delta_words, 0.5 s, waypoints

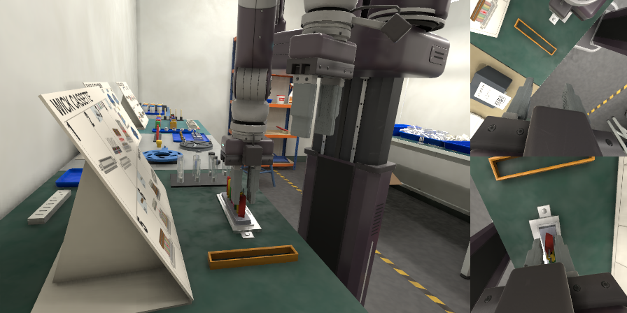R 31 218 537, 0 100 0, -97 0 -25, 22. L 120 52 414, 0 100 0, 76 0 65, 50. Base. Camera 284, 2 24 97, 100 -6 0

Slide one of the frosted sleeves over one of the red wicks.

R left 20 up 51 away 17 ccw 3 open 6 L right 0 tipaway 0 B500500500
